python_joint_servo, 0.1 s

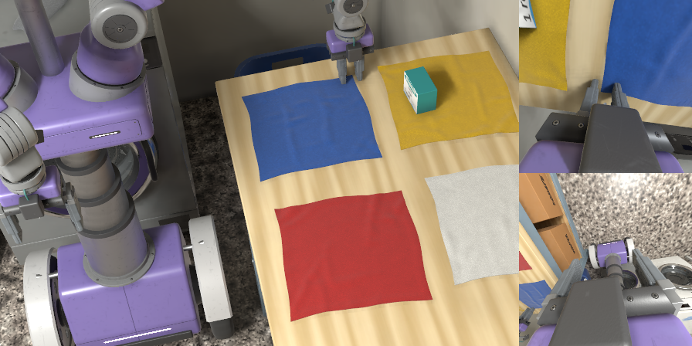R joints -26 41 -1 83 -19 66 35, 485 3 1109, 0 0 -100, 0 -100 0, 94. L joints 90 33 0 94 0 33 -89, 33 643 893, 0 0 -100, 1 -100 0, 27. Torso joints 304. Camera 1455 299 2232, -66 5 -75, 18 98 -10
right.servo_j([-0.460, 0.717, -0.022, 1.457, -0.331, 1.144, 0.607])
right.gripper.move(0.094)
left.servo_j([1.571, 0.579, 0.008, 1.639, -0.007, 0.578, -1.550])
left.gripper.move(0.027)
torso.move(0.304)

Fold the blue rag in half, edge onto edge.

right.servo_j([-0.461, 0.718, -0.022, 1.456, -0.331, 1.145, 0.608])
left.servo_j([1.572, 0.577, 0.010, 1.654, -0.006, 0.557, -1.551])
left.gripper.move(0.018)
